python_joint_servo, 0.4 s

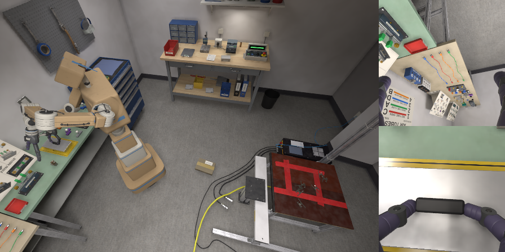R joints 41 -9 47 49 12 -70 1, 541 -283 373, 35 36 -86, 66 -75 -5, 54, tips 0 -38 142, 0 32 139. L joints 125 6 -107 90 -84 1 101, 507 157 760, 53 20 -82, -34 94 0, 126, tips 0 75 146, 0 -74 147. Torso joints 660. Base. Camera -10 1191 1673, -34 -52 -78, -81 59 -4
right.servo_j([0.718, -0.156, 0.820, 0.857, 0.209, -1.229, 0.022])
right.gripper.move(0.054)
right.move_thumb(0.000, -0.038, 0.142)
right.move_index(0.000, 0.032, 0.139)
left.servo_j([2.184, 0.104, -1.872, 1.579, -1.469, 0.010, 1.762])
left.gripper.move(0.126)
left.move_thumb(0.000, 0.075, 0.146)
left.move_index(0.000, -0.074, 0.147)
torso.move(0.660)
base.move(0.000, 0.000, 0.000)

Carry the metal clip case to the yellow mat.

right.servo_j([0.720, -0.148, 0.830, 0.829, 0.199, -1.206, 0.024])
right.gripper.move(0.039)
right.move_thumb(0.000, -0.018, 0.137)
right.move_index(0.000, 0.006, 0.129)
